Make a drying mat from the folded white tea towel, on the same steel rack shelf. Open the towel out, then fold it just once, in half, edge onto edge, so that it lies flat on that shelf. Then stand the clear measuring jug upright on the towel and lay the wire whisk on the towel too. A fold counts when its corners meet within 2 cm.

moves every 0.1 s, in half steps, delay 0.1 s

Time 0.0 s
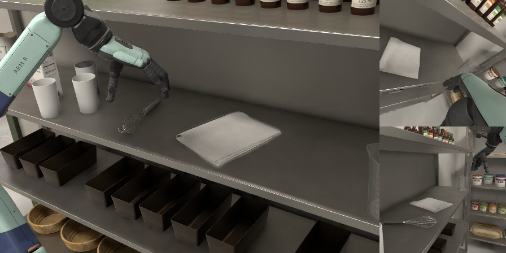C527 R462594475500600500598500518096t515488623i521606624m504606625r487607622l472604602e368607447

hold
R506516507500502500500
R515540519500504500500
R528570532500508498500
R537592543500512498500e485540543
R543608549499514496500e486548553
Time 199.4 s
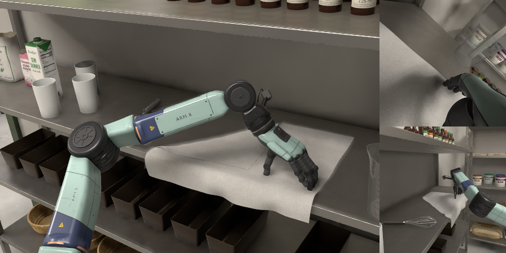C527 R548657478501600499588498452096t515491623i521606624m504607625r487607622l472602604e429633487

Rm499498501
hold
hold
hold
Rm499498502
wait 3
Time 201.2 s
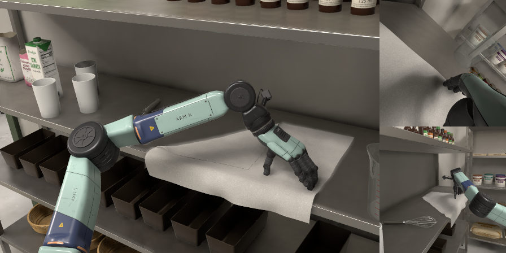C527 R548657478502600499588498452096t516491623i521606624m504607625r487607622l472602603e429633487

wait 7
Rm500497502
hold
hold
hold
Rt501501500
hold
hold
Rt501502501m499497501
hold
hold
hold
Rt501501500
hold
hold
hold
hold
hold
Rm499497500
hold
Rt500502501
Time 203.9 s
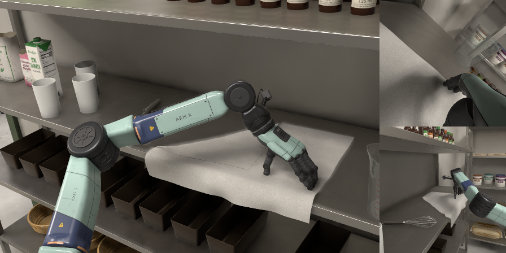C527 R548657478502600499588498452096t516491623i521606624m504606625r487607622l472603603e429633487

Rm500497501
hold
Rt500501500
hold
Rm500497502
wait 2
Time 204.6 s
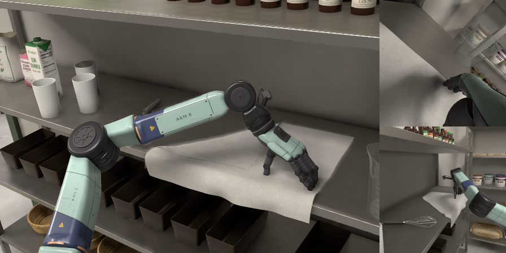C527 R548657478502600499588498452096t516491623i521606624m504607625r487607622l472603603e429633487

hold
hold
Rm499497501
hold
hold
hold
hold
hold
hold
hold
hold
hold
Rm500497501
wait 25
R497486503503502503500t500505502i500498501m500495501r500498500l500498501
R492462510503506503500t500512502i500488501m500487500r500488500l500490505
R476450530500516502500m500488500l500490505
R459448551500528500500t499506500i500488500m500489499r500489500l500495502
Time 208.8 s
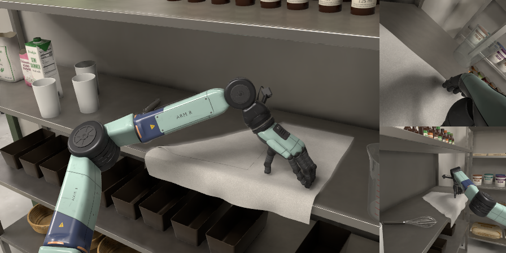C527 R547654479501600500587499451085t516498625i521598626m504598626r487600622l472596606e429633487

R444462569498538499500t499504500i500496500m500495500r500496500l500497501
R436472577498544499500t499500500i500499500m500499500r500493500l500497501
R433480580498546500500t501516500i500492500m500497500r500497500l500501500
R432484578500546500500t501500500i500499500m500499500
R435492571500546500500t501512500i500494500m500495500
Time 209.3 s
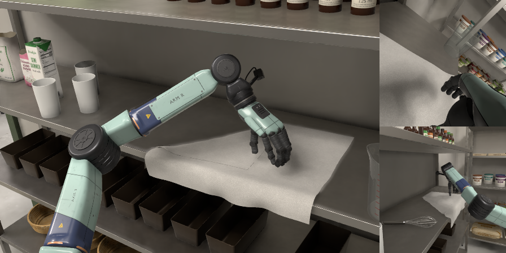C527 R536648492501600498572498430065t515509625i521588625m504590625r487590622l473590609e429636489

R439498562500546500500t500494500i500502500m500499500
R443504553499546502500
R447504545499542502500e518498496
R453504538500536502500m500501500e514486490
R462502530500528502500i500501500e509480487
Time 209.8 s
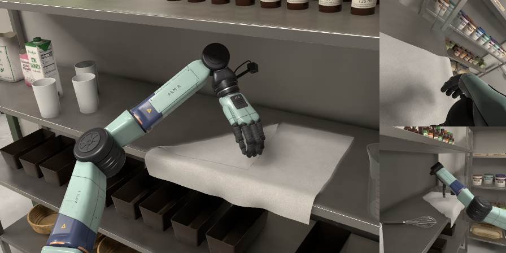C527 R524647504501600497548497412068t515505625i521589625m504589625r487590622l473592608e431639490

R476500520500520500500e508484490
hold
R495500505500504500500
hold
R500500500
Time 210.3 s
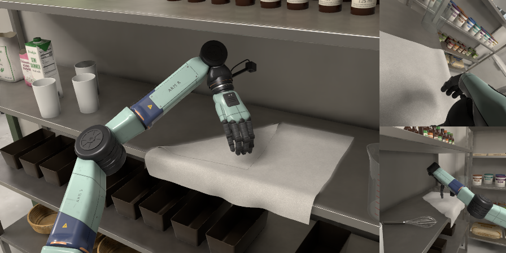C527 R520647507500600497538497407069t515505625i521589625m504589625r487590622l473592608e432637488

hold
R500504500
R499520502502496500500
R497538505502494501500
R497548505502492501500
R499546502
R499532502502498500500
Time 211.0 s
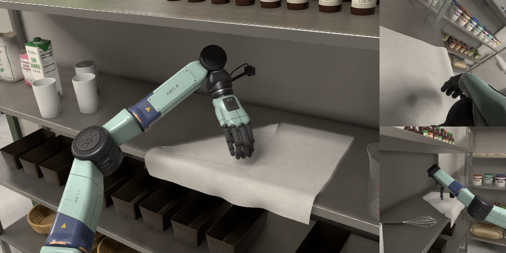C527 R520652507500600499540499408069t515505625i521589625m504589625r487590622l473592608e430638490

R500518500
hold
hold
hold
hold
R500504500
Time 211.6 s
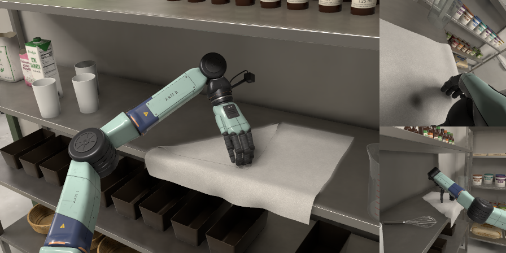C527 R520656508500600499541499409069t515505625i521589625m504589625r487590622l473592608e427640491

R500510500498498499500
R500514500
R500514500
R500514500
Rt499500499
hold
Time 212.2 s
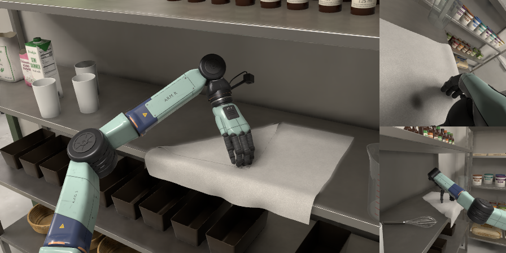C527 R520657507501600499541499409070t516504625i521589625m504589625r487590622l473592608e426640491

hold
hold
hold
R499510502t499508501i500495500m500495501r500495500l500493501
R499510504
R497510507l500494500
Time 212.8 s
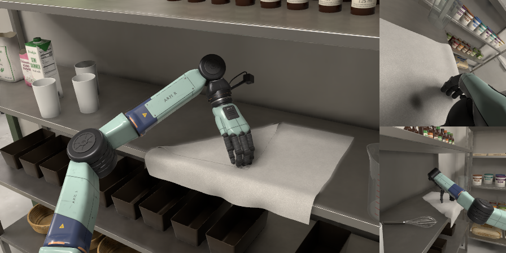C527 R520657507501600499541499409068t516505624i521587625m504588625r487588622l473588609e426640491

R497510507i500495500m500495500r500495500l500496500
R497510507i500495500m500495500r500495500l500495500
R497510507t499500500i500495500m500495500r500495500l500495500
R497508507i500495500m500495500r500495500l500495500
R497508507i500495500m500495500r500495500l500495500
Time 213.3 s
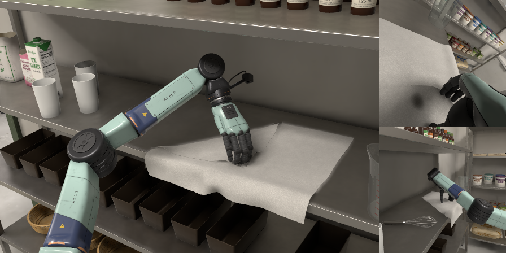C527 R520656508501600499541499409057t516509624i521580625m504582625r488580622l473579609e426640491

R498510509i500495500m500495500r500495500l500495500
R496510509i500495500m500495500r500495500l500495500
R496510509i500495500m500495500r500495500l500495500
R496510509i500494500m500495500r500494500l500495500
R496510509i500494500m500495500r500495500l500495500
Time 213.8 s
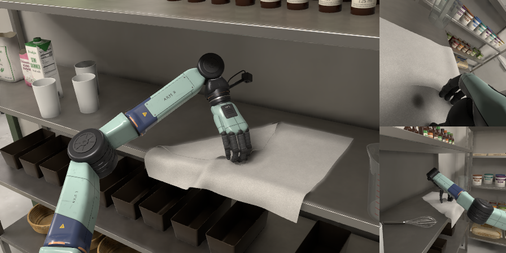C527 R519656509501600499541499409050t515509624i521574626m504575625r488573622l472572609e427640491

R498510509i500494500m500495500r500494500l500495500
R498510509i500494500m500495500r500494500l500495500
R498510509i500494500m500495500r500494500l500495500
R496510509i500493500m500495500r500494500l500495500
R496510509i500493499m500495500r500494500l500495500
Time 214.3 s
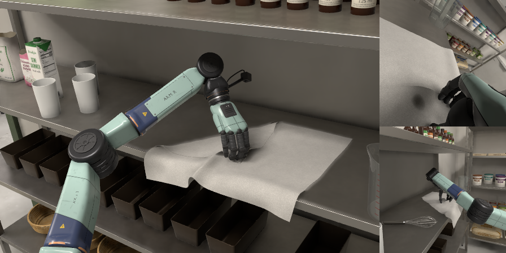C527 R519656511501600499541499409043t515509624i521567626m504567625r488563622l472564609e427640491

R496510509i500493499m500495500r500494500l500495500
R496510509i500493499m500495500r500494500l500495500
R496510509m500495500r500494500l500495500
R496510509i500495500m500495500r500494500l500495500
R496510509i500495500m500495500r500494500l500495500
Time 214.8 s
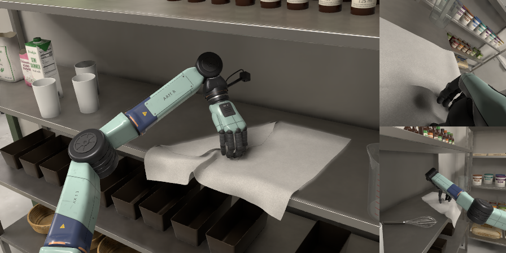C527 R518656512501600499541499409034t515509624i521558625m504559625r487554622l472556609e427641491

R498510509m500495500r500494499l501494500
R498510509i500495500m500495500
Ri500495500m500495500
Ri500495500m500495500r500499500
Ri500495499m500495500
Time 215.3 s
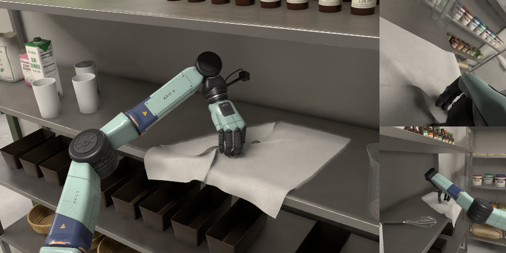C527 R518656513501600499541498409028t514508624i521551625m504552625r487548621l473549609e427641491

Rm500495500
Rt502526497i500493497m500497498
Rt503542491i498486493m500494496
Rt505552483i497481489m501491494
R500508500t505540484m501491496
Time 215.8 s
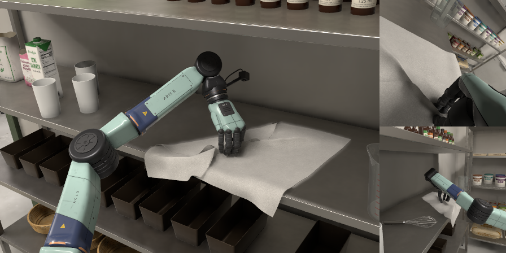C527 R518657513501600499542499409002t514526623i521543623m504544622r487547621l473549609e427641491

Rt505538484
R499506502
R498490509498496500500t506538483m501492496
R495472515498490499500t506538483
R492458520496484499500
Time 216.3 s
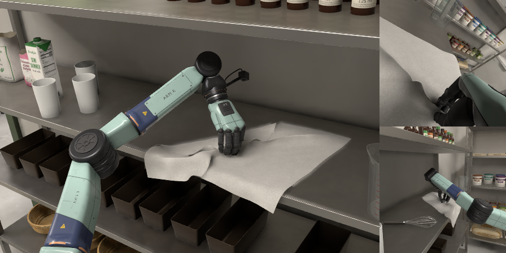C527 R517656514501600498542498409001t514529623i521544623m504544623r487547621l473549609e427641491

R492452518496484499500
R495464514498488499500t505538482
hold
hold
R499498502500498500500
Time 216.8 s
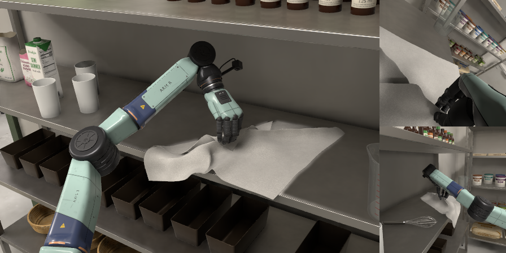C527 R516649516502600497549496413001t514529623i521544623m504545624r487547621l473549609e428638490

hold
hold
hold
hold
hold
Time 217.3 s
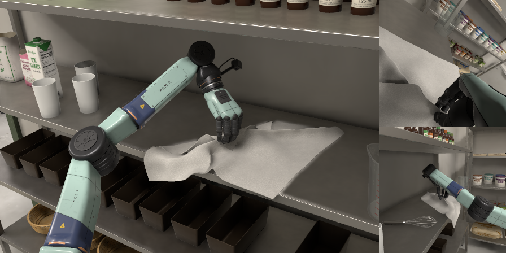C527 R516649517502600497550496413001t514529623i521544623m504545624r487547621l473549609e428638490

R503508495502504500500
R504518489502508501500
R506528484502512501500
R506530484502512501500
R507528486502512501500
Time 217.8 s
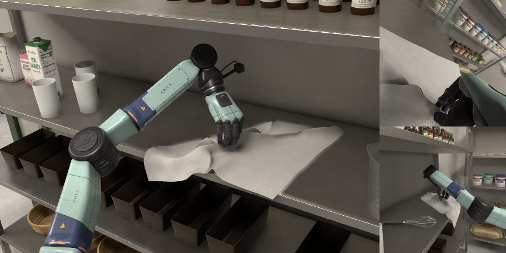C527 R517652515501600498546497411001t514529623i521544623m504545624r487547621l473549609e428639490

R505524488502510501500e498500500
R504518491502508501500e498496499
hold
hold
hold
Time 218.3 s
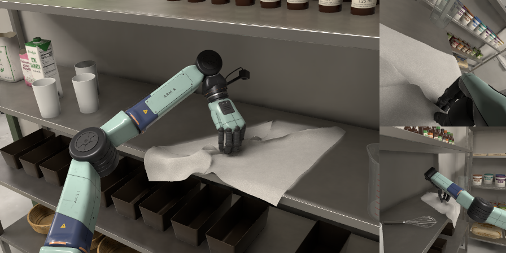C527 R518656513500600499541499409001t514529623i521544623m504545624r487547621l473549609e428639490

hold
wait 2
R500504500
R500508500
R500510500
hold
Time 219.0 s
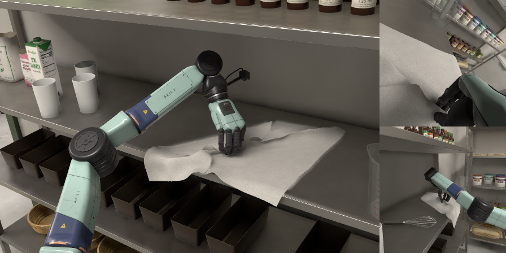C527 R518656513500600499541499409001t514529623i521544623m504545624r487547621l473549609e428639490

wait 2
Rt505537484i497484491m501493496r500501501l499501500
R501506498t503521494i499502500m500509501r498514503l496512503
R503504495t501491502i502532505m500528504r498532502l498526503
R503504493t501472501i502547502m499540503r500540500l501534500
R504504491t501465501i500541500m501538500r501526498l503530496
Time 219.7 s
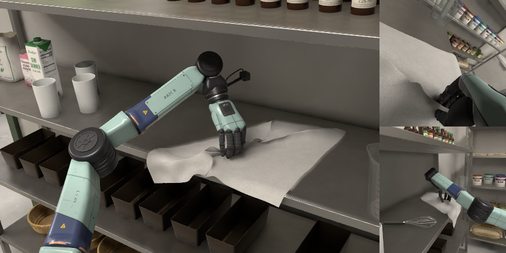C527 R518656513500600499541499409013t515531624i521558626m504561626r485568624l469567613e427639490

R504508491i498531496m501528497r502511498
R504506491t500492499i497518494m502520496r501507498l501510497
R504504493i499504499m501513497r501505499l501504499
R504504493i501496501l500502499
R504504491t499502500m499496501
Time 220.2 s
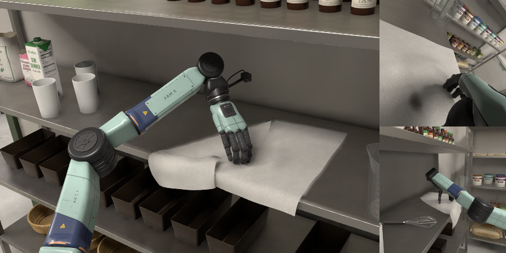C527 R518657511500600499541499409084t515499624i520598623m505600623r488591622l473593608e427639490

R504506491t499503500i501495501m499492502
R504506491t500506501i500495501m499496503r500497500l500497501
R504508491t500512501i500493501m500497502r500496500
R504508491t501515501i500492501m500497501r500496500l500496501
R504508491t501511500i500495500l500498501
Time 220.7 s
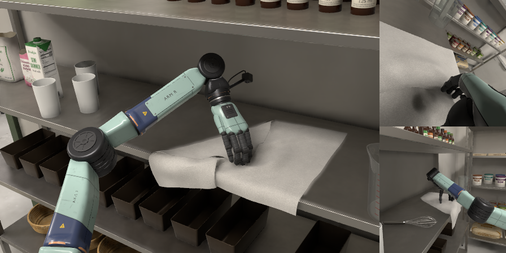C527 R519657509500600499541499409073t514503624i521588626m504593625r488588622l472590609e427639490

R504510491t501507500r500497500l500498501
R504508491i500498500m500499500r500496500l500497500
R504508491i500498500m500499500r500495500l500495500
R506508490498502499500t500503500
R506508490l500498500
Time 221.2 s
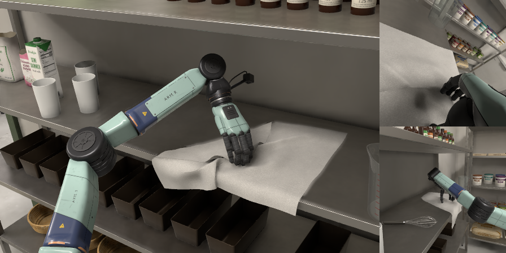C527 R520657508500600500541500409063t515508624i521583625m504589625r488583622l472585609e426639490

R506508490r500499500
R506508490
R504508491t501503500
R504508491
R504506491
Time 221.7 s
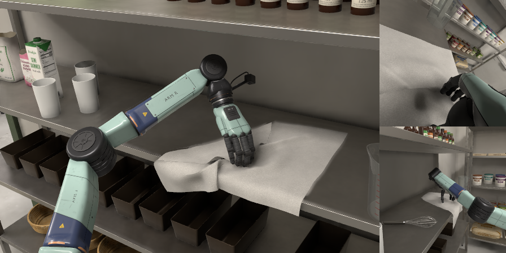C527 R521657506501600500541499409064t514506624i521583625m504589625r488582622l472583609e426639490

R506508490
R506508490
Rr500499500
hold
R501506498
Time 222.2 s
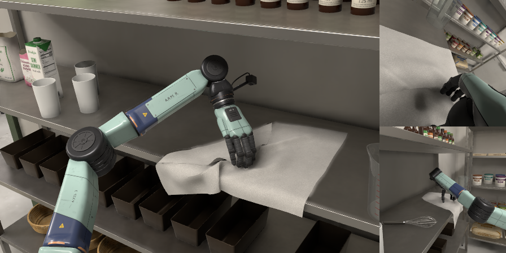C527 R521657505501600499541499409064t514506624i521583625m504589625r488581622l472583609e426639490

hold
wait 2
R502506501t501503500i500501500r500501500
R503506505t500497501i500507501m500505501r500508501l500506499
R505508511t500487501i500515501m500512501r500519501l500513497
R508508517498502500500t501483499i500517500m500515500r500522500l500519493
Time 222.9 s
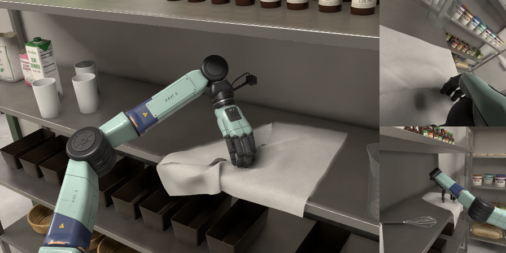C527 R521657505501600499541499409066t514506624i521584626m504590625r488583622l472585609e426639490

R507508521t502484498i500513499m500513500r500516499l500514494
R509508520500504500500t502489497i501512496m500509499r500508499
R507506521t503492497i501509496m500506499
R509506520500504500500t503494498i501508497
R507506521i500507497
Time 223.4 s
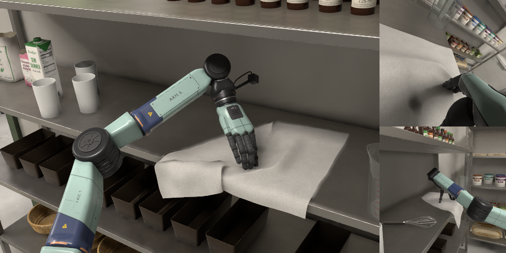C527 R523657508501600499539499408096t514487623i521604625m504607625r488606622l472603603e430639490

R509506520500504500500i500505498m500500501
R509508520t501501501i500499500m500499501
R509508520t501502501m501497501
R509510519500502500500t501502501m501496501
Rt502503501i500501500m501495501
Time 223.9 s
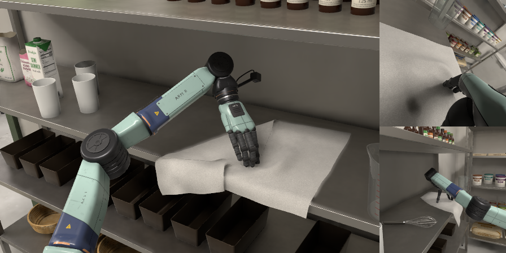C527 R524657512501600499537498407096t514485622i521604625m503610625r488606622l472603602e435640489

Rt502503501m501495501
R501510506t503504501i500502499m501495501
Rt503504502m501494502
hold
Rt503505502m500494502
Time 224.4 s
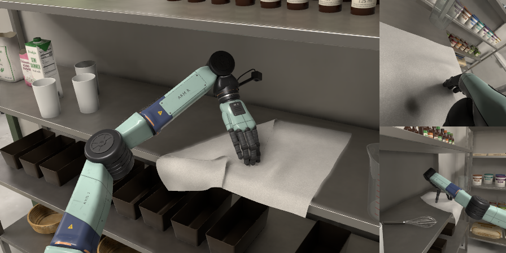C527 R525657513501600498536498407096t514486622i521605624m504608625r488606622l472603602e438640489

Rm500493501
Rt504505502
Rt504506502m501492501
hold
hold
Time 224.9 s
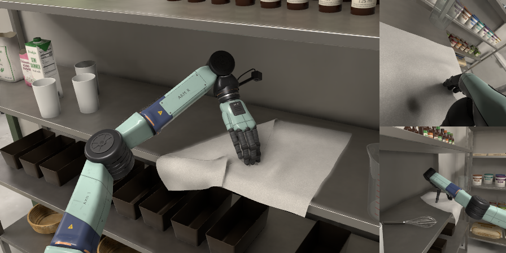C527 R525657513501600499537498407096t515487623i521605624m504606625r488606622l472603602e438640489

Rt503506502
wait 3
Rm500495502
R500510502
R500500502500498500500t502506502
R500490500500496500500m499495501
R500480500500492500500
R498474499500492500500m500498500
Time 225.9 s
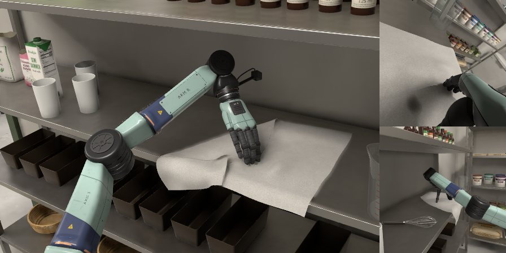C527 R525656513500600498537498407096t517491624i521605624m504603626r488606622l472603602e438640489

R498476499t499497499m500503499
Rt498495499m500505499
hold
hold
hold
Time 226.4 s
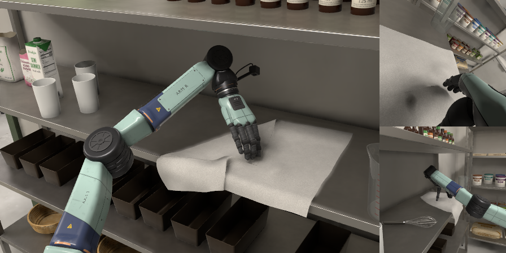C527 R524653513501600499541498409096t516489623i521605624m504605626r488606622l472603602e437638488

hold
hold
R499496502500492500500t499512501i500486501m500491499r500491500l500494503
R495490503500484500500t499514501i500484501m500489499r500489500l500492504
R491486506500474498500m500488500r500489500
R491484506500470498500m500494500r500496500l500493503
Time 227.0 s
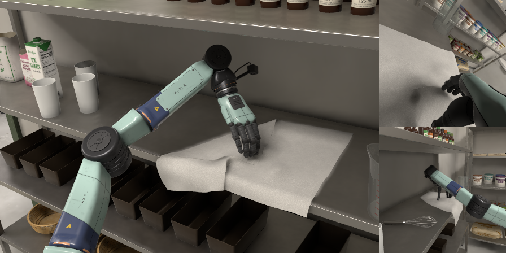C527 R524652513501600499545498411079t515499624i521591625m504596625r488597622l472597606e436638488

R491486506500472498500t500499499m500499500r500494500
R493486506500476498500t500501500i500494501m500497500
Rt500500499i500500501r500497500
Rt501509500i500495500
Rt501522499i500490500m500495500
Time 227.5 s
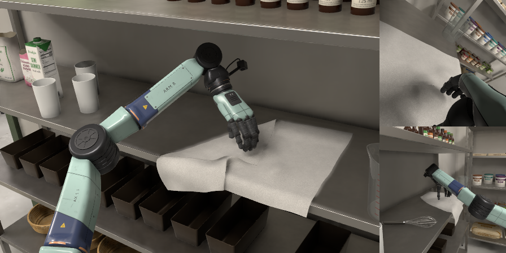C527 R523649514502600499559498419069t515504625i521587626m504590625r488590622l472592608e429636489

Rt500499499i500502499m500499500
Ri500506500l501497501
Rm500502500
Rl501498501
Rt500498500
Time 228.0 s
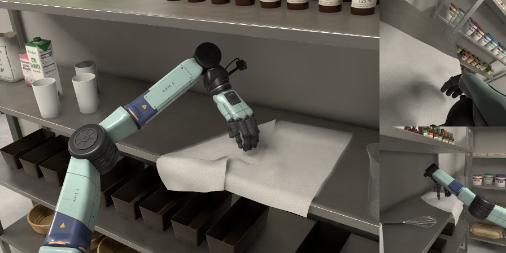C527 R523649514502600498559498419068t515505624i521589626m504589625r488590622l473589609e428636489

Rl500501500
Rl499502499
R496500501500498500500
R484502502500490502500
R468502504500480502500
R450502506500470502500
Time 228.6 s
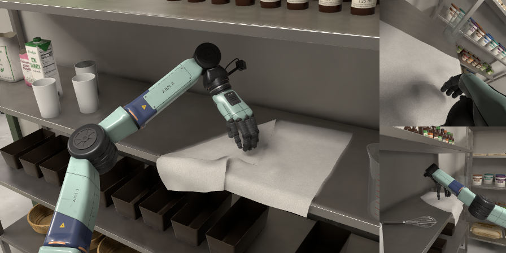C527 R522649514502600499560498420070t515504624i521589626m504589625r488590622l473588609e427636489

R438504507500462500500
R430504506500458500500
R427504505500456500500
R425504505499456502500
R427506505499456502500
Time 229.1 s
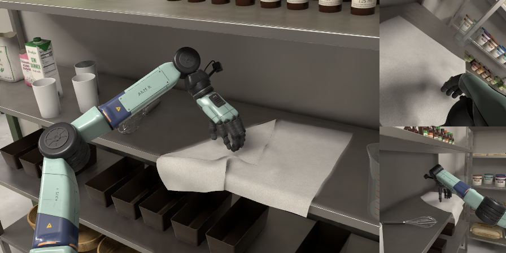C527 R511650516501600500577499437070t515504624i521589626m504589625r488590622l473588609e408633488

R433510506499460502500
R443514503500466500500
R460524503500476500500
R476530502500484500500
R488526501
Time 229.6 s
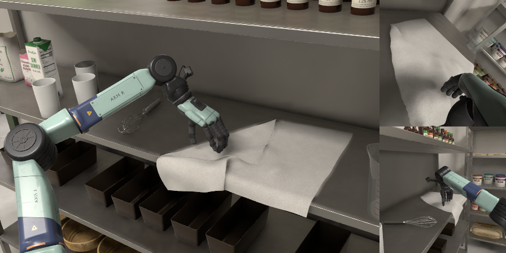C527 R498652517500600499591499459070t515504624i521589626m504589625r488590622l473588609e391629482

hold
R498506500
hold
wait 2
R500506500
R500512500502502500500
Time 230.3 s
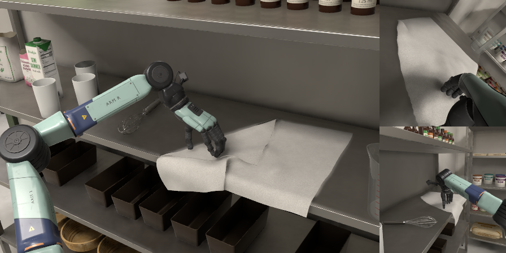C527 R497656517500600499592499462070t515504624i521589626m504589625r488590622l473588609e388630482

R500516500
R500516500
R500518500
R500516500
hold
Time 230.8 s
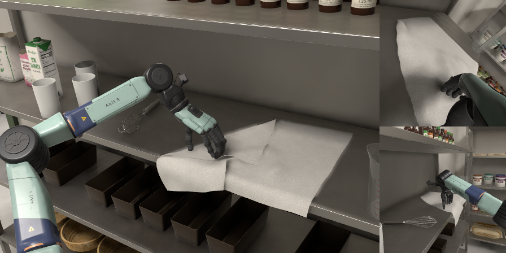C527 R497657517501600500592499461070t515504624i521589626m504589625r488590622l473588609e388630482

Rm500500501
Rt500501501
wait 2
Ri500501499
Rt501502500m501501501
R497516503498502500500
R490514519498508500500i500501500
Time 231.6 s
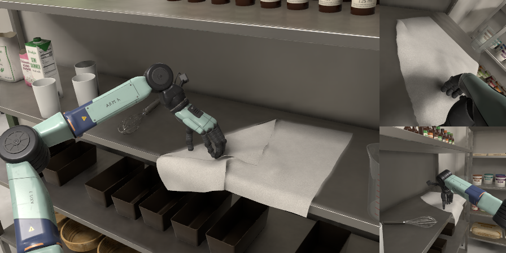C527 R497657517501600500592499461070t515504625i521589625m504589625r488590622l473588609e388630482

R480512538498514500500i500500501m500501502
R472512556500518500500
R468512565500522500500m500498501
R467512568500524502500t502499500
R467512568500524502500t502501500m501500500r500497500l500501500
